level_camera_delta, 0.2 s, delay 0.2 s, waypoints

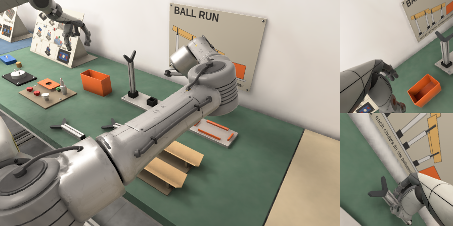R 157 535 846, 30 94 -19, 54 0 84, 14, tips 16 34 133, 25 64 135, 6 64 134, -11 44 67. L -388 373 1014, -1 100 0, -59 0 -81, 69, tips 12 -8 134, 25 -94 135, 7 -94 135, -11 -44 71. Base. Camera 1387, 1 58 81, 100 -1 0

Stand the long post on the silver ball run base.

R480460500511501516486t504536483i497480491m499483491r500501495 L501501500500500500499t500500500i500500500m500500500r500500500 B500499500
